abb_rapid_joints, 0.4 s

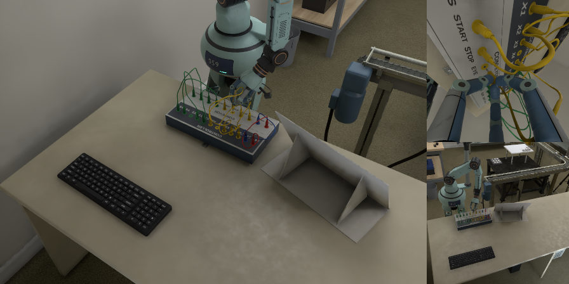R joints -62 45 137 94 -45 5, 262 186 111, 53 -38 -76, 62 -44 65, 7, tips 0 -18 147, 9 -2 142, -8 -2 141. Torso joints 313. Base. Camera 1334 813 1147, -58 -39 -71, -56 83 0
MoveAbsJ [-61.9,44.6,136.7,93.6,-44.6,5.3], vmax, fine, tool0;
g_MoveTo 7.4;
Set_thumb [0.0,-17.9,146.9];
Set_index [9.3,-1.6,141.7];
Set_middle [-7.5,-1.7,141.3];
Set_torso [312.5];
Set_base [0.0,0.0,0.0];

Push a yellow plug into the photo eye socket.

MoveAbsJ [-61.2,45.3,136.6,92.0,-43.6,6.5], vmax, fine, tool0;
g_MoveTo 7.3;
Set_thumb [0.0,-15.7,146.2];
Set_index [-7.6,-4.4,131.5];
Set_middle [9.6,-4.9,129.9];
Set_base [0.0,-0.1,0.0];
